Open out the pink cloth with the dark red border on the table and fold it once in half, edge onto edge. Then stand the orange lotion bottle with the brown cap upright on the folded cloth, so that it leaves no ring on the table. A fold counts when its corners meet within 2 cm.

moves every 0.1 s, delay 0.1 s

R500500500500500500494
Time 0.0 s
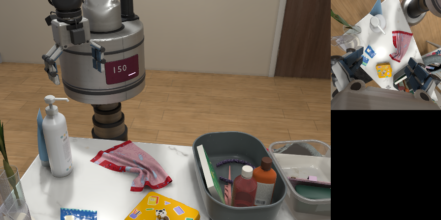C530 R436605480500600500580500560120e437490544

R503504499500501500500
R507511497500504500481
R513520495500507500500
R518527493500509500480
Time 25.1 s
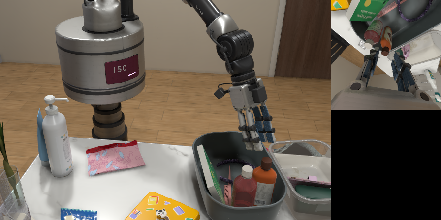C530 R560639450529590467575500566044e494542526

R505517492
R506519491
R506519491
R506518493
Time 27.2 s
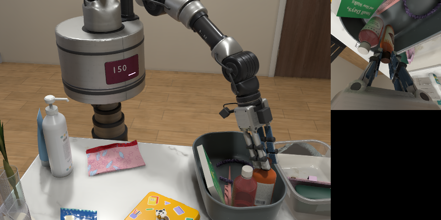C530 R564651445529590467576500566026e496561524

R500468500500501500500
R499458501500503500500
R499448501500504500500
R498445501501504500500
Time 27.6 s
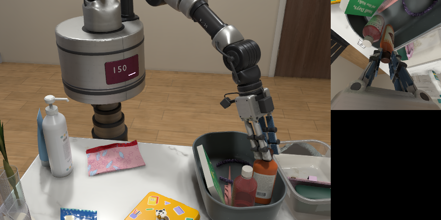C530 R564641445528590466577500564027e496553524

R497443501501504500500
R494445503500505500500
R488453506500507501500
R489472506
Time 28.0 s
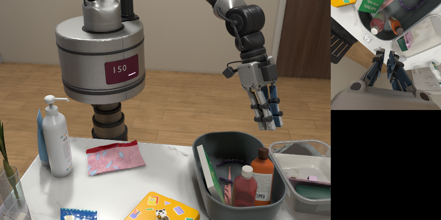C530 R563619445527590465580500560015e494538527

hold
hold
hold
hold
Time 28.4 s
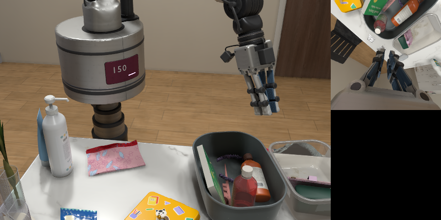C530 R560612447524590464583500556015e492531529

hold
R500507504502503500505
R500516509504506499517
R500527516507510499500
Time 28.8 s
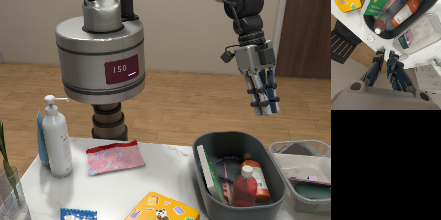C530 R560612447524590464583500555015e493531529

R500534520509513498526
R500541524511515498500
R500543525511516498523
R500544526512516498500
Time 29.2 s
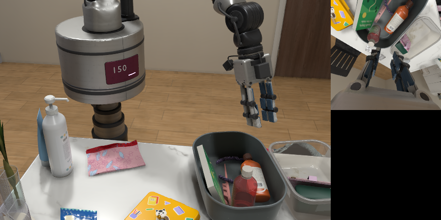C530 R560625455521593471591492540042e495535530

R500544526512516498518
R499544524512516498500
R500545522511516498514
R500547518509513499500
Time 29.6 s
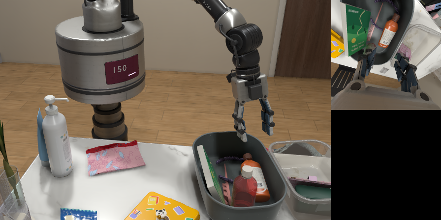C530 R560642465518597482597485517067e498543529

R500549515507509499500
R500548509
R500543505
R500533502
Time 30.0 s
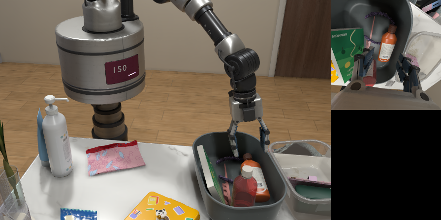C530 R560661471517598490599483502074e500556528

R500522501
R500510499
hold
hold
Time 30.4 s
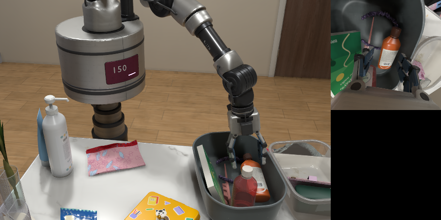C530 R560671471517598489598483502074e500564527

hold
R500505499
R501510498
R501515497
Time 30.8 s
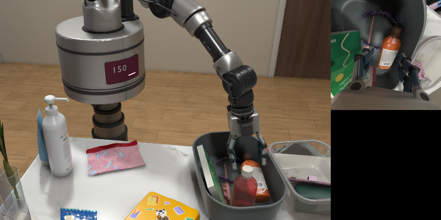C530 R560672471517598489599483502074e500565527

R502514496
R501514497500501500500
R501512498
R500507499
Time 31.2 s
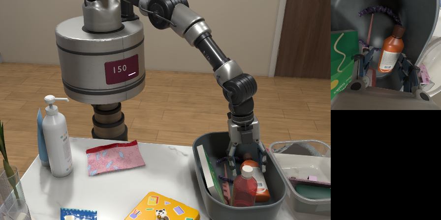C530 R560678470517598489599483501074e500573528

hold
hold
hold
hold
R501501500
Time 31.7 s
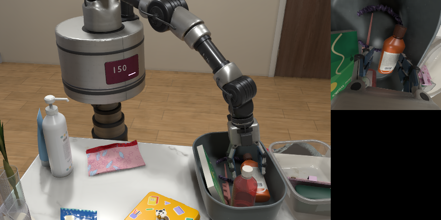C530 R560679469517598489599483501074e500576528

hold
R500502500
R500502500
R500503500
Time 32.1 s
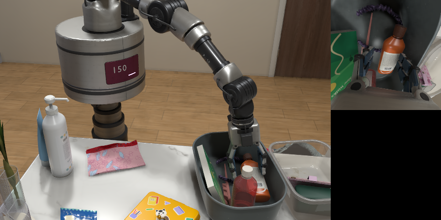C530 R560680469517598489599483501074e500576528

R499503499
R497503499
R494502499
R494501500
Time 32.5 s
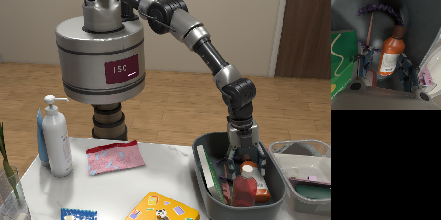C530 R560681469517598489598483501074e499577528

R493500500
R492502500
R492503499
R493502499
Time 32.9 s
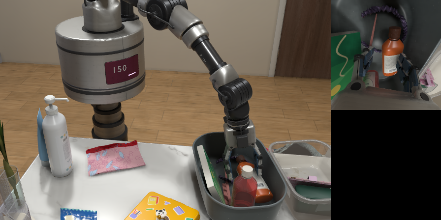C530 R557681469518598489598482501074e499574527

R493503500
R494503500
R496502500
hold
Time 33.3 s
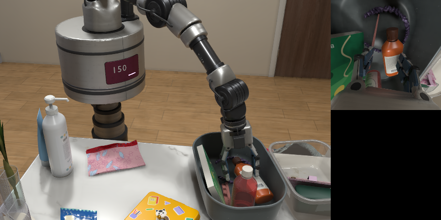C530 R555681469518598489598482501074e498572526

hold
R500498501499497502500
R501494501498493502500
R505493502497489503500
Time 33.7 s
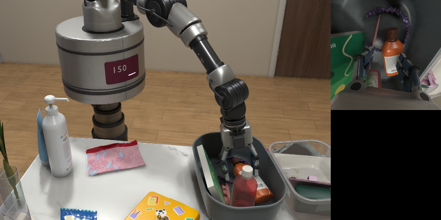C530 R555681469517598489599483504074e498571526

R508495501496486503500
R509499502495484504500
R509501501495484504500
R507501501496488503500
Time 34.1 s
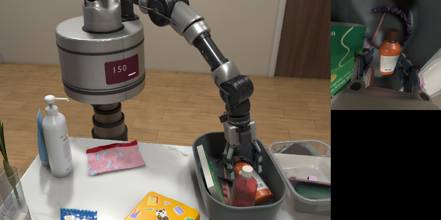C530 R558679469515598487596488524074e500571527

R504502501498492502500
R501502500499496501500
R500501500
hold
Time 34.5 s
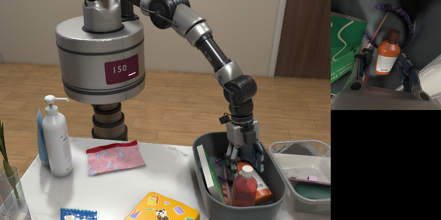C530 R559680470514598485594492534074e501573529

hold
R500504500
R500509501
R500513502
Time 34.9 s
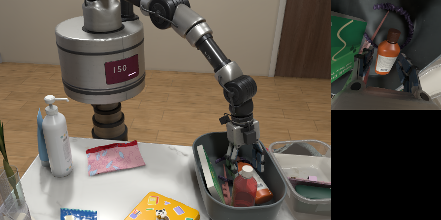C530 R559680470514598485594492534073e501574529

R501512501
R501512501
R501510500
R500507501
